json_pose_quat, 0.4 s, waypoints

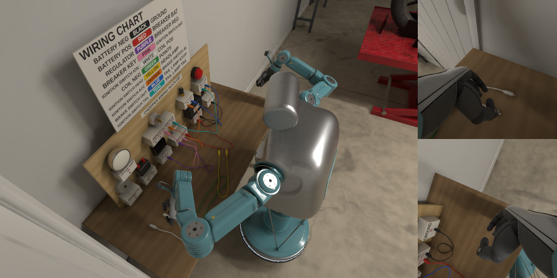R 393 -457 967, 44 80 -41, 9 -49 -87, 10, tips 17 29 107, 18 65 108, 7 43 74. L 446 449 887, 60 18 -78, 68 -62 38, 10, tips 18 -29 106, 17 -65 108, 6 -44 74. Base. Camera 15 678 1927, 35 -52 -78, -87 -49 -6
{"right": {"position": [0.393, -0.457, 0.967], "rotation": [0.497, -0.836, 0.078, -0.218], "gripper": 0.010, "thumb": [0.017, 0.029, 0.107], "index": [0.018, 0.065, 0.108], "middle": [0.007, 0.043, 0.074]}, "left": {"position": [0.446, 0.449, 0.887], "rotation": [0.059, 0.839, 0.430, 0.326], "gripper": 0.010, "thumb": [0.018, -0.029, 0.106], "index": [0.017, -0.065, 0.108], "middle": [0.006, -0.044, 0.074]}, "base": [0.000, 0.000, 0.000]}

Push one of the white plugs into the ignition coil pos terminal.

{"right": {"position": [0.392, -0.457, 0.967], "thumb": [0.018, 0.029, 0.106], "index": [0.017, 0.065, 0.108]}, "left": {"position": [0.449, 0.441, 0.864], "rotation": [0.030, 0.926, 0.206, 0.314], "middle": [0.006, -0.044, 0.073]}}
